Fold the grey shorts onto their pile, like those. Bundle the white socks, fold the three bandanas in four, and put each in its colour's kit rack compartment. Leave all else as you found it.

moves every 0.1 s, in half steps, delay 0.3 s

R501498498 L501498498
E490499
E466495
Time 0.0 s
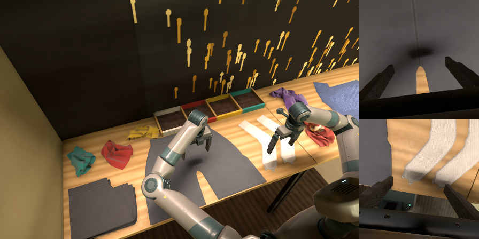C547 R627742422500600500593500537128e702711431 L516749419500600500593500538128e472716356

E432490
E399485
E379482
E377481
E394484
E427489
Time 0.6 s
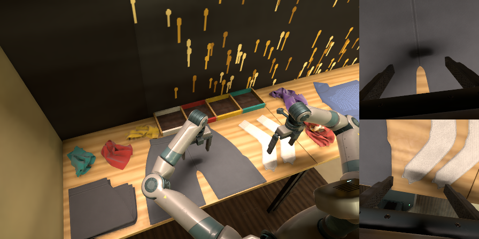C547 R627742422500600500593500537128e702711431 L516749419500600500593500538128e472716356

hold
hold
hold
hold
hold
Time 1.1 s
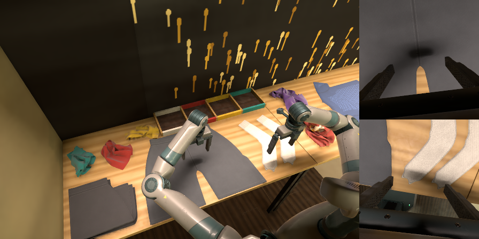C547 R627742422500600500593500537128e702711431 L516749419500600500593500538128e472716356

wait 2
E509500
E531500
E562500
E595500
E624500
E647500
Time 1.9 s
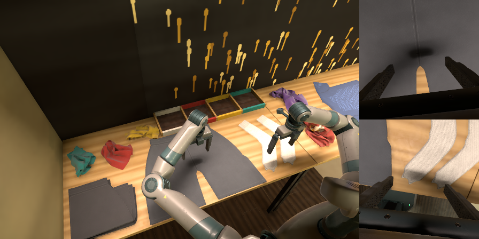C547 R627742422500600500593500537128e702711431 L516749419500600500593500538128e472716356

E661500
E664500
E658500
R499498497 L499498497 E641500
E616500
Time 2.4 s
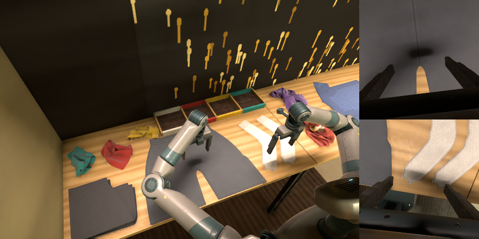C547 R627742422500600500593500537128e702711431 L516749419500600500593500538128e472716356

E583500
hold
hold
hold
hold
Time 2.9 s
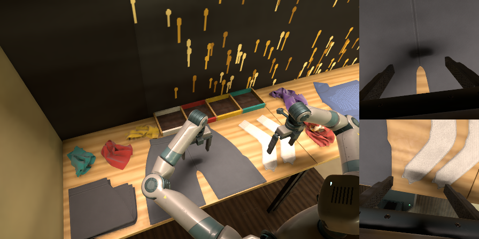C547 R627742422500600500593500537128e702711431 L516749419500600500593500538128e472716356

hold
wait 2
Le501494502
Le493472495
Le485444487
Re498506501 Le482426482
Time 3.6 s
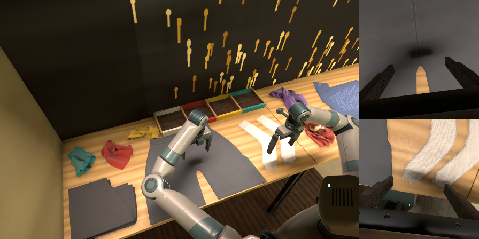C547 R627742422500600500593500537128e702711431 L516749419500600500593500538128e472716356

Le484416481
Le485418478
Le490414480
Le497414484
Le502412486
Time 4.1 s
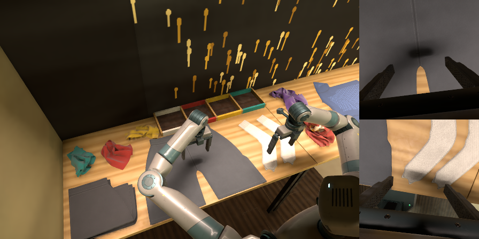C547 R627742422500600500593500537128e702712431 L516749419499600500593501538128e469706353

L501498497e507414488
Le510418489
Le514418489
Le521416492
Le525414492
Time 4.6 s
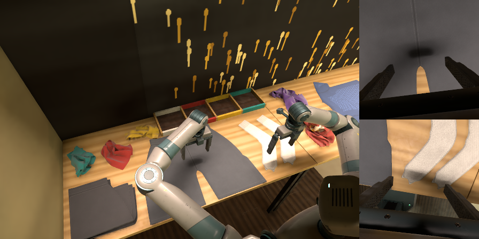C547 R627742422500600500593500537128e702712431 L516749419500600499593501538128e468689350

Le528418493
Le533420495
Le534426497
hold
Le518468500
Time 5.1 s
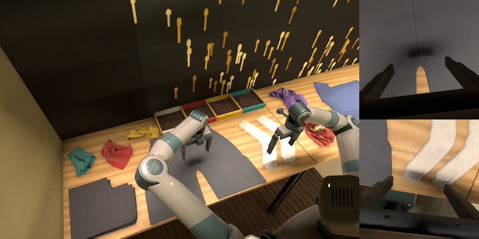C547 R627742422500600500593500537128e702712431 L516749419500600500593500538128e472672347

hold
hold
hold
hold
hold
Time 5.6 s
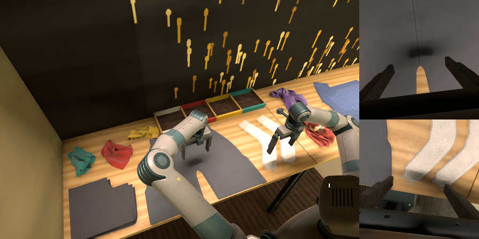C547 R627742422500600500593500537128e702712431 L516749419500600500593500538128e476662346

R501492497e500494500 L499492498e500498504
R501482497e500482500 L499482498e500488504
R501466497e500468500 L499466498e500472504
R499452498e498454501 L501452497e502458504
R499438498e496444502 L501438497e502448504
R499428498e496438502 L501430497e503442501
R501430497e496440502 L501430497e502444504
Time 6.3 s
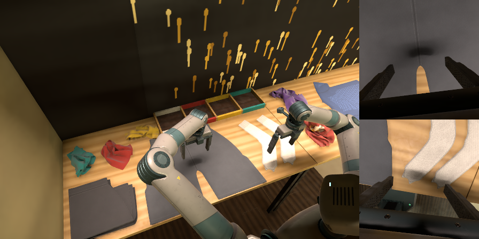C547 R627740422500600500593500537128e702709431 L516747419500600500593500538128e476660346

R501436497e496442502 L499436498e502444504
R501440497e498444501 L499440498e502446504
R499444498e498448501 L499444498e502448504
R499446498e498450501 L501446497e502450504
R499444498e498450501 L501444497e500450504
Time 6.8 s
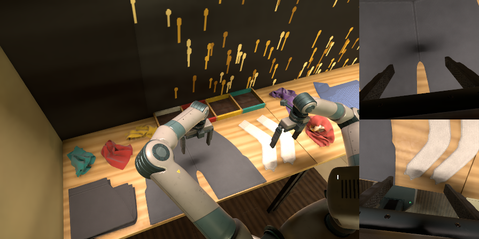C547 R627727422500600500593500537128e702698431 L516735419500600500593500538128e477648346

R501442497e498446501 L501442497e500448504
R501440497e498444501 L501440497e501446506
R500440496e498442501 L501440497e503444505
R500442496e498444501 L501442497e503446505
R499442498e498446501 L499442498e502448504
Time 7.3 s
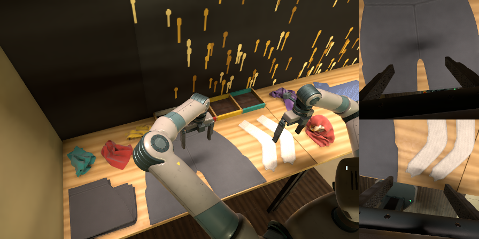C547 R627715422500600500593500537128e702684431 L516723419500600500593500538128e477635346

R499444498e498448501 L499444498e500450504
R499442498e498446501 L499442498e500448504
R501444497e498448501 L501444497e501448506
R501452497e500452500 L501452497e501450506
R501466497e502466499 L501466497e501462506
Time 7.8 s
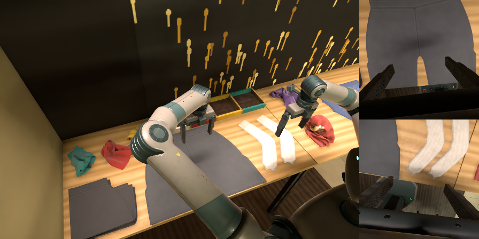C547 R627705422500600500593500537128e702675431 L516713419500600500593500538128e477626346

hold
hold
hold
hold
hold
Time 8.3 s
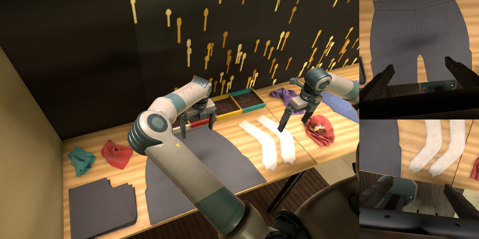C547 R627697422500600500593500537128e702667431 L516704419500600500593500538128e477617346

hold
B501504500
B504512500
B507523500
B511534500
B514544500
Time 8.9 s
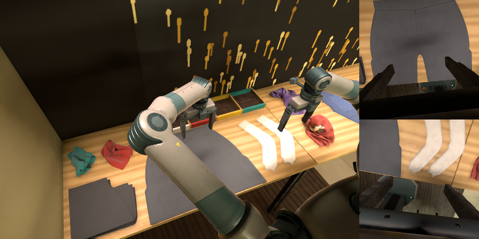C547 R626697422500600500593500537128e702666431 L516704419500600500593500538128e476617346

B517553499
B519559499
B520564499
B521567500
B521568499
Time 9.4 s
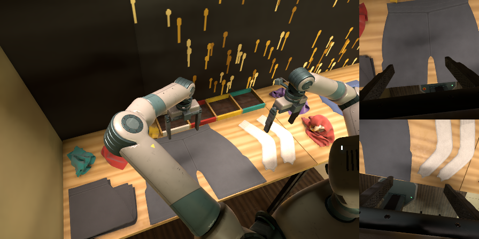C547 R607697421500600500593500537128e682666429 L497704418500600500593500538128e457617345

B521566499
B520562500
B519557500
B516551500
B513542499
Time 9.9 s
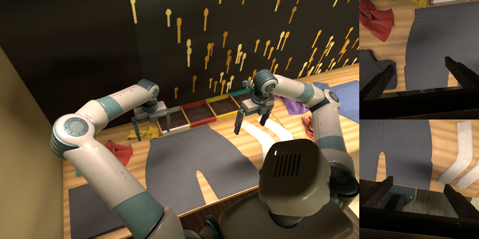C547 R572697418500600500593500537128e648666426 L462704416500600500593500537128e422617343

B510532500
B507521500
hold
hold
hold
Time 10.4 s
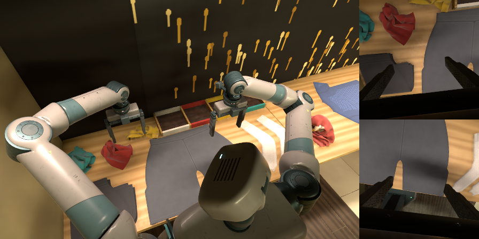C547 R546697416500600500593500537128e623666424 L436705414500600500593500537128e397617341

hold
hold
hold
hold
hold
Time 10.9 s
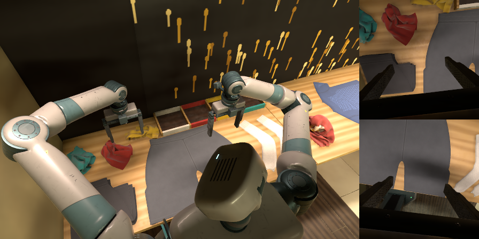C547 R546697416500600500593500537128e621666424 L435704414500600500593500537128e395617341

hold
E499500
E484505
E456515
E421526
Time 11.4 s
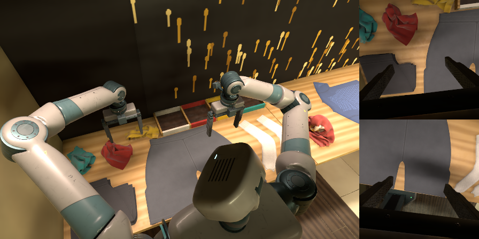C547 R545697416500600500593500537128e620666424 L435704414500600500593500537128e395617341

E391536
E376541
E380540
E402533
E438521
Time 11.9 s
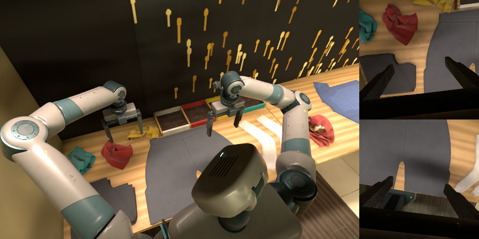C547 R545697416500600500593500537128e621666424 L435704414500600500593500537128e395617341

hold
hold
hold
hold
hold
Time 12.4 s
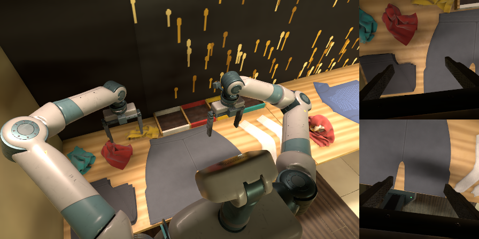C547 R545697416500600500593500537128e621666424 L435704414500600500593500537128e395617341

hold
R488502487e492488503 L503502503
R474506472500500500491e484474507 L509506510502500501491
R455512452e470456511 L514512519e507508514
R437516436500500500492e455442516 L517516526504500501487
R423524424500502500500e434430519 L521522532504502501500
R413532415500502500493e421424520 L525530538504502501493
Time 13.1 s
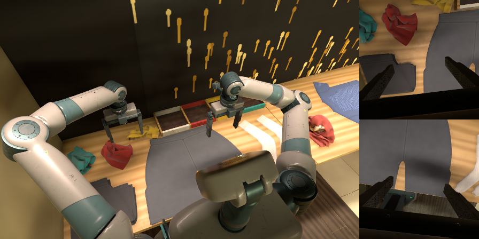C547 R544698415500600500593500537118e620665424 L435705414500600500593500537124e395617341

R410538412e403442521 L527536539504502501500
R409542411499502502492 L527540541506502502492
R410546414 L527544539
R411552416499502502492 L528546537506502502492
R413554422 L527548535506500502500
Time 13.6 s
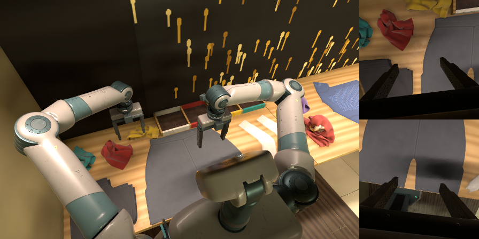C547 R529703401501600501593499536103e607652428 L439710421499600502593500536104e399619348

R417556423499500502493 L528550533506502502492
R420556425499500502500 L525552534506500502500
R422558425499500502492 L525554534506502502493e528534537
R425562429 L523558533506502502500e530536538
R424564431499502502492 L523560533506502502492
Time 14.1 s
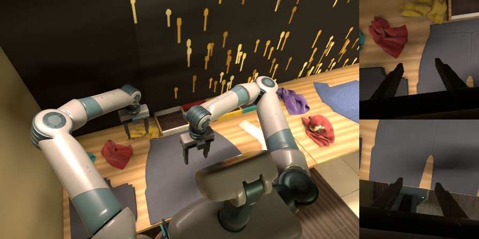C547 R512713386501600501594499535081e581653431 L444719429498600504593501536080e404625356

R427566436 L524562531506502502500
R428566438500502500492 L524562531506502500492
R430568444 L523564529506500502500
R430570444499500502493 L523566529506500502493
R431574446499500502500 L523566529506500502500e533546535
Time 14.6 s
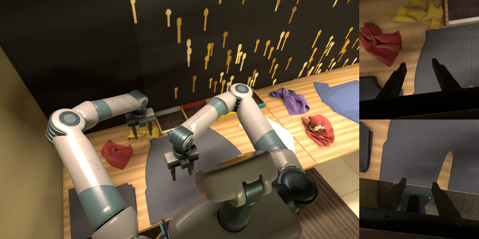C547 R497725372500600500594499535065e558661429 L449731436496600507594501535065e410631363

R433576447499502502495 L524568527506502502495
R435580452 L525566529
R440582456 L524568527504502501500
R444586458 L523574529
R447592459 L519582527e534568527
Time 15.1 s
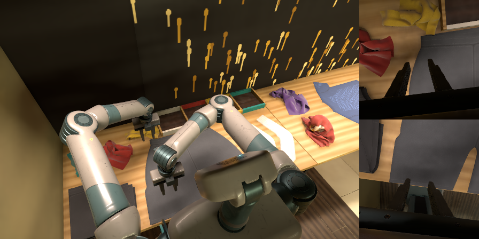C547 R481741361501600500594499534045e537674421 L454745442495599511594501534045e416642370

R452594463 L518584525e537566526
R457590468 L515578521
R465574475 L513564516502500501500
R473558481 L511550511
R483534489 L507530505
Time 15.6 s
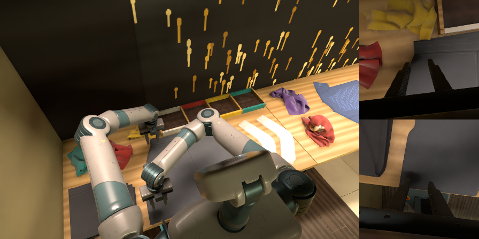C547 R471757354501600500594499533045e528684415 L457759447495599512594501534045e422651375

hold
R499504497
hold
hold
hold
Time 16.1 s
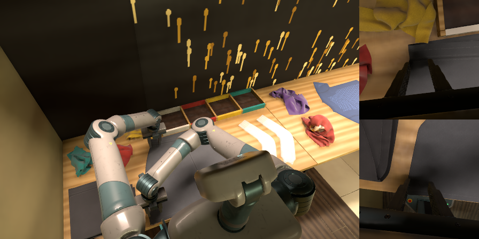C547 R466768350501600500594499533045e524692410 L459769450495599512594501534045e426659377

hold
hold
L503496497
R503496497
hold
L501496498
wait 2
R501504498 L501502498
R501514498 L502512501
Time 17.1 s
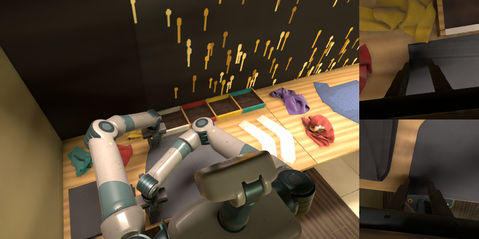C547 R466768350500600500594500533045e524692410 L459769450495599512594501534045e425659377

R501522498 L502522501
R503526499 L501526503
R503522499 L499524502
R503516499 L500516500
R500510500 L500510500
R501508498 L503508499
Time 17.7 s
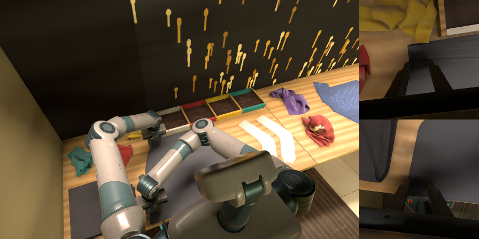C547 R466771350500600500594500533045e524693409 L459772450495599512594501534045e426661377

R501506498
R503506499
R502506501
R502506501
L501504498
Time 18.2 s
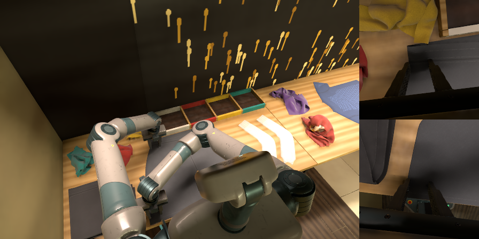C547 R466774350500600500594500533045e525695409 L458774450495599512594501534045e426663378

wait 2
R503506499500500500493 L503504499502500501493
R504506500 L504504500
R506504500500500500493 L506504500500500500490
R510504502 L508504501
R512504503499500502494 L510504502500500500494
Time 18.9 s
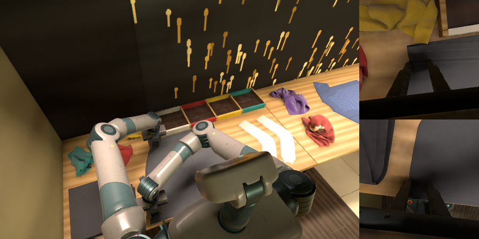C547 R466774350501600500594499533038e525695409 L459774450495599513594500534038e426663377

R514504503 L512504503
R514504503500500500493 L514504503502500501493
R514504503500500500500 L514504502
R514504503500500500494 L514504502500500500494
R514504503 L514504502
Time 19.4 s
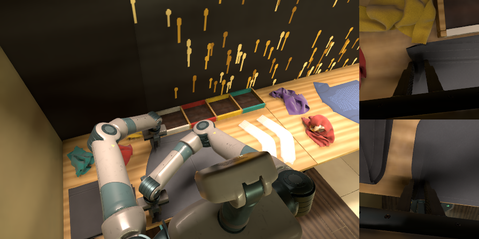C547 R467774350500600500594500533019e526695410 L460774451495599513594500534018e427664378

R514504503500500500495 L514504503500500500495
R514504503 L514504503
R514504503 L512504503
R512504503 L512504503
R510504502
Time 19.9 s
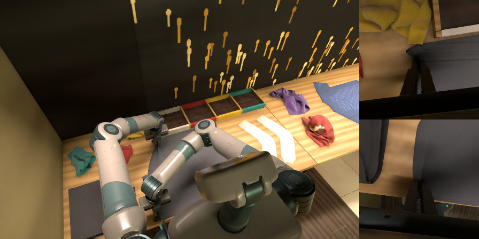C547 R469774351500600500594500534008e528695411 L462774451495599513594501534008e429664379

hold
L507504499
hold
hold
hold
hold
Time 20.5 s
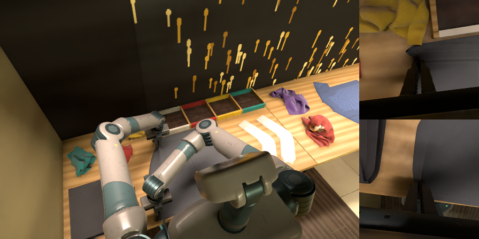C547 R470774352500600500594500534008e529695411 L463774452495599513594501534008e430664379

R506494500 L504494500
R508480501 L506484500
R510460502 L510468502
R512442503 L514452502
R514430503 L520440504
R517426505 L526434504
R519422507 L533432509499502502500e523466507
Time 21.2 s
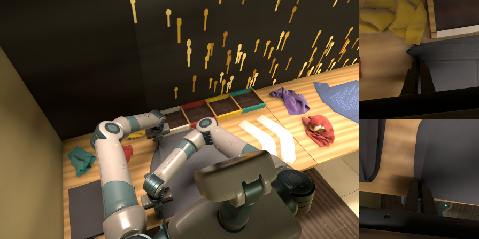C547 R471771352500600500594500533008e529694412 L464771452495599513594500534007e430663379

R524422510 L539432511e530466510
R530422512 L548432515e542468515
R535426514 L555432518500500500500e542472513
R539428516 L563436521e552480517
R543430517 L569440521e556484516
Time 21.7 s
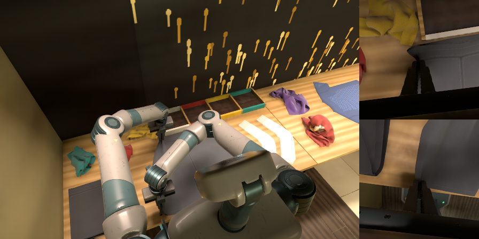C547 R474756354500600500594500534008e530686416 L469759454495599513594501533007e432656380

R545432516 L569450521e560492518
R548430515 L570460520e562496517
R552432517 L570466520
R553434517 L571472518
R553440517 L569476517
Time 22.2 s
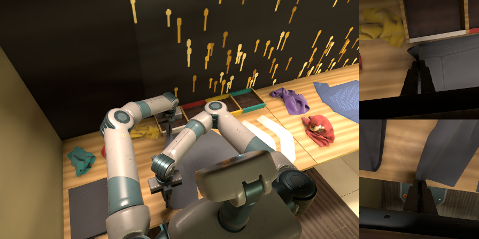C547 R482743357500600500594500534008e536676420 L481748458495599512594501533007e441650382

R550446516 L562482517
R542456515 L550488514
R534466512 L537492511
R521478506 L522496505
L510498502
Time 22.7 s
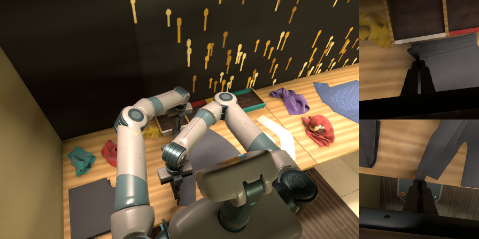C547 R492731361500600500594500534008e545668425 L495743462495599512594501533007e453650385

hold
hold
hold
hold
hold
hold
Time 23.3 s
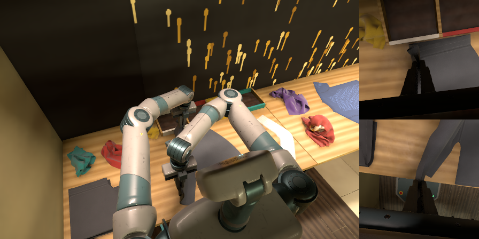C547 R496727363500600500594500533008e549664427 L498742463495599512594501533007e457651386

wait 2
L497498497
B500499500
L494498498 B500498500
L493498497 B500496500
L491498496 B500496500
L490498494 B500495500
L486496492 B500494500
L482496491 B499493500
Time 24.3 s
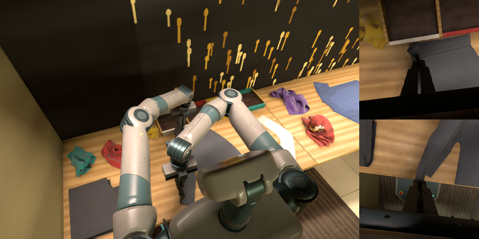C547 R496727363500600500594500534008e550664427 L498743463495599512594501533007e457651386

L481496493 B499492500
L480498490e487498499 B500492500
L478498489e486492497 B500491500
L476498490e483492495 B500490500
L474498490e478498495 B499489500
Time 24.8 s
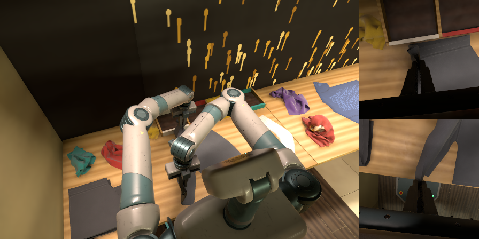C547 R499727364500600500594500534007e553664428 L499743463495599512594501533007e457651386

L475496488 B500488500
L471498486 B499488500
L469498485 B500487500
L467498487 B499487500
L466496484 B500486500
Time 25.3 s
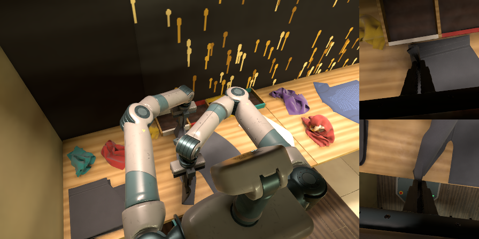C547 R504727366500600500594500534007e558664430 L499743464495599513594501533007e458648387

L466498484 B499485500
L464496483 B499484500
L463498485 B499484500
L461496484 B500484500
L459498484e471494491 B500484500
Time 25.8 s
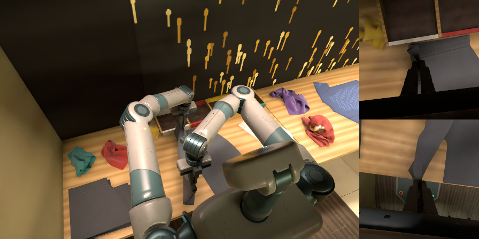C547 R511727368500600500594500534007e564664432 L499742464495599513594501533007e458647388

L457498485 B499483500
L457498483 B499482500
L458498481 B499482500
L460498482 B499482500
L457498483 B499482500
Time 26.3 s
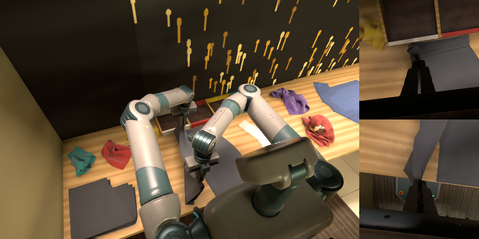C547 R519727371500600500594500534007e574664435 L499743464495599513594501533007e459645388

L455498482 B499482500
L455496482 B499482500
L454498481 B499481500
L456496480e471496486 B500481500
L455498482 B500481500
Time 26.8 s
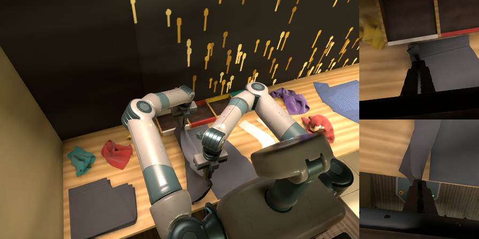C547 R527727374500600500594500534007e581664438 L499743464495599513594501533007e460644388

L456498482 B499482500
L454498481 B499482501
L456496480 B499482500
L456496482 B499482500
L459498483 B499482500
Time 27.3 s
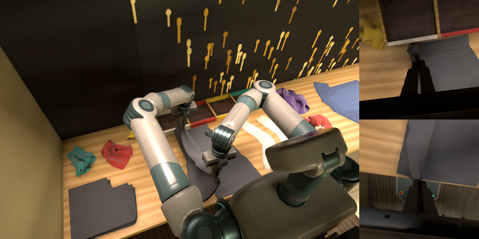C547 R537727377500600500594500534007e592664441 L499743464495599513594501533007e462642387

L457498483 B500482500
L459498483 B500482500
L459498483e476498484 B499483500
L461498484 B499484500
L462496482 B499485500
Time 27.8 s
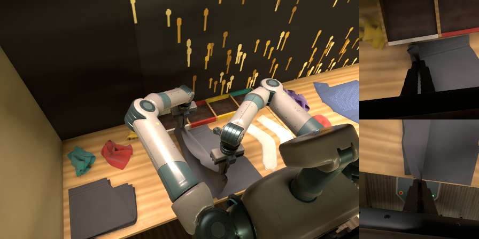C547 R545727380500600500594500534007e598664444 L499742464495599513594501533007e464642386

L462496482 B499485500
L463498485 B499485500
L465498486 B500485500
L468498487 B500486500
L468498487 B499487500
